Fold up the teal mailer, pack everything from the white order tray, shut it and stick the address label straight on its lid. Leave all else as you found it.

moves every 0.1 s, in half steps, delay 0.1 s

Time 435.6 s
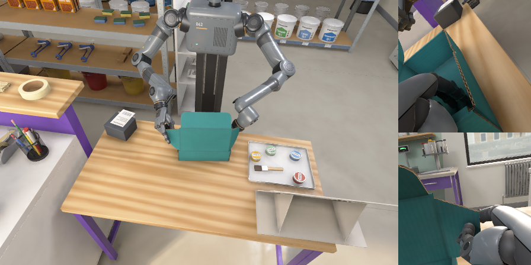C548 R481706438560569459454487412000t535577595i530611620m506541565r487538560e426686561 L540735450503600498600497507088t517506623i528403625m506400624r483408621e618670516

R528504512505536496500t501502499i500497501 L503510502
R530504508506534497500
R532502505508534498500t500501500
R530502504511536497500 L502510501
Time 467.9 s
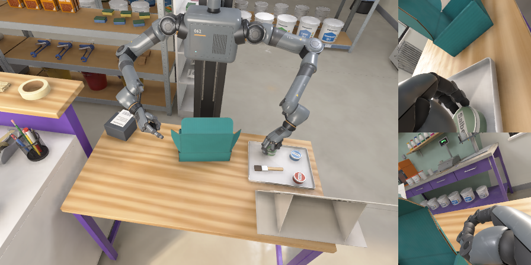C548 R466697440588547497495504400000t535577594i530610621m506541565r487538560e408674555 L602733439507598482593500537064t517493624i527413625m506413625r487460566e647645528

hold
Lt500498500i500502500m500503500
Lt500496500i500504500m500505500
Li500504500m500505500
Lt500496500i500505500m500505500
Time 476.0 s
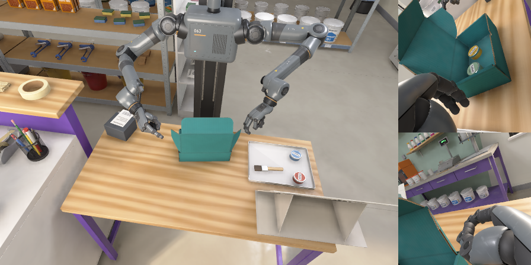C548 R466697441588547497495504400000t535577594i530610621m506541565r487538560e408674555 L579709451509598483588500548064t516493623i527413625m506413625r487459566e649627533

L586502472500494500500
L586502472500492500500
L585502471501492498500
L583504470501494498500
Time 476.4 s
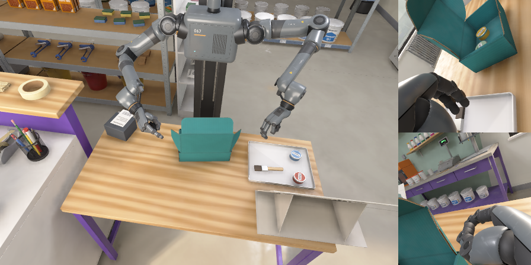C548 R466697441588547497495504400000t535577594i530610621m506541565r487538560e408674555 L598710445510598483585500553064t516493623i527413625m506413625r487459566e648619534

L578504470500494500500
L577506469500494500500
L574508469501494498500
L568512468501494498500
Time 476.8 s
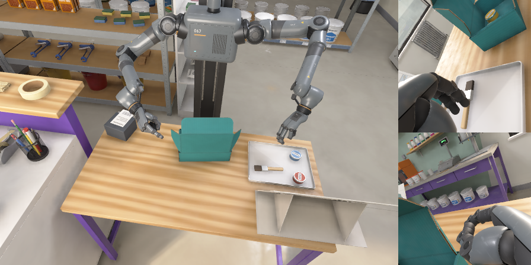C548 R466697441588547497495504400000t535577594i530610621m506541565r487538560e408674555 L616711438511598484583500556064t516493623i527413625m506413625r487459566e648621534

L558526465500494500500e501546482
L546540465
L527530479
hold
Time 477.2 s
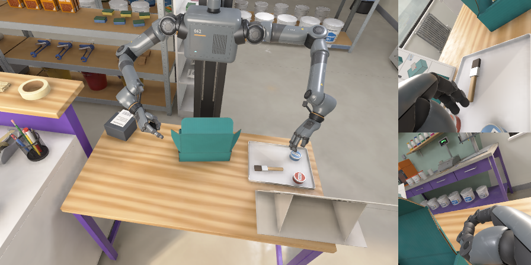C548 R466697441588547497495504400000t535577594i530610621m506541565r487538560e408674555 L629716431511598485580500559064t516493623i527413625m506413625r487459566e648632530

hold
hold
hold
hold
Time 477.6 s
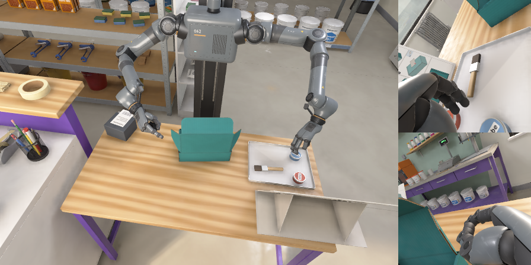C548 R466697441588547497495504400000t535577594i530610621m506541565r487538560e408674555 L630718430512598484580500560064t516493623i527413625m506413625r487459566e648633530

hold
L500500500
hold
L498500499
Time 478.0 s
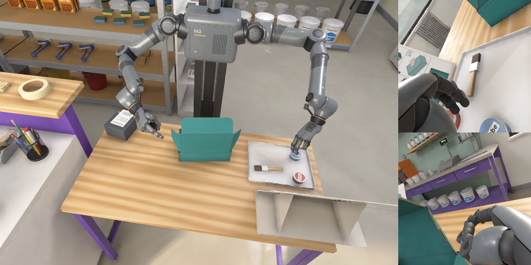C548 R466697441588547497495504400000t535577594i530610621m506541565r487538560e408674555 L630718430512598484580500560064t516493623i527413625m506413625r487459566e648633530

hold
hold
L501516503
L500534504
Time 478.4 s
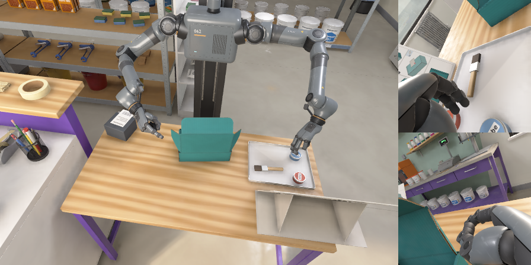C548 R466697440588547497495504400000t535577594i530610621m506541565r487538560e408674555 L630718430512598484580500560064t516493623i527413625m506413625r487459566e648634529

L498540503
L499536502
L499534502
L499532502
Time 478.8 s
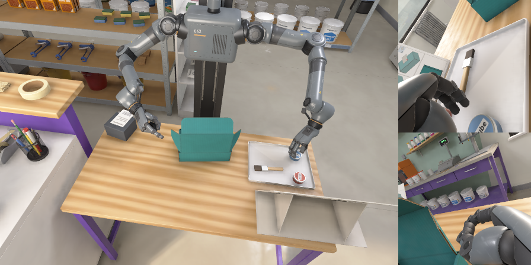C548 R466697441588547497495504400000t535577594i530610621m506541565r487538560e408674555 L630726430512598485580500560064t516493623i527413625m506413625r487459566e648638529

L500532500
L500530500
L500518500
hold
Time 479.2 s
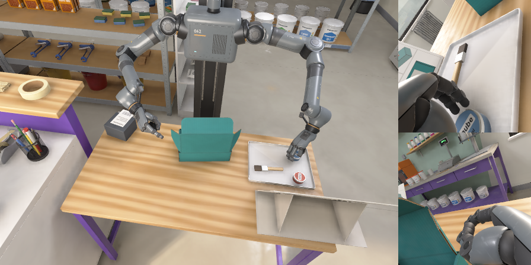C548 R466697441588547497495504400000t535577594i530610621m506541565r487538560e408674555 L629733430512598485580500560064t516493623i527413625m506413625r487459566e647644528

hold
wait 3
L500498500
hold
hold
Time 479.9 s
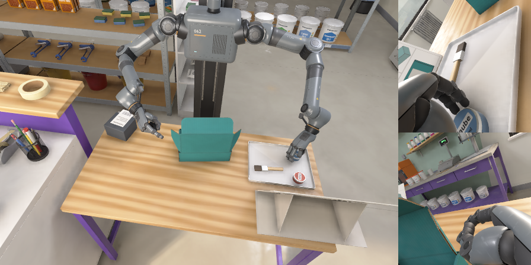C548 R466697441588547497495504400000t535577594i530610621m506541565r487538560e408674555 L630733430512598484580500560064t516493623i527413625m506413625r487459566e647644528

hold
Lt500494500i499505500m500505500
hold
Li499505500m500505500
Lt500496500i500505500m500505500
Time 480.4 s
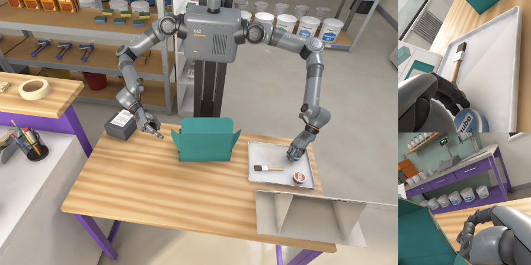C548 R466697441588547497495504400000t535577594i530610621m506541565r487538560e408674555 L630733430512598484580500560055t516489623i527417625m506417625r487459566e647644528

Lt500496500i500505500m500505500
Lt500496500i500505500m500505500
Lt500501500i500500501m500505500
Lt500499500i500501500m500501500
Lt501493499i500503499m500502499r500500499
Lt501486499i500507499m500504499r500500497
